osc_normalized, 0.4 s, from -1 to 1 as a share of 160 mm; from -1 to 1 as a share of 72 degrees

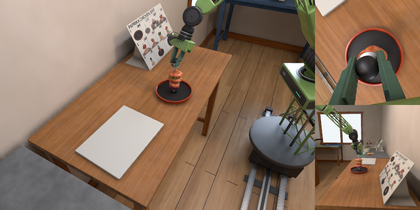R 904 154 189, 34 28 -90, 63 -78 -1, 30. Base. Camera 967 1106 815, 2 -72 -69, -100 -2 -1

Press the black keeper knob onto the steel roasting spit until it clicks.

[-0.007, 0.008, -0.025, -0.002, 0.002, 0.001, 1.00, 0.000, 0.000, 0.000]
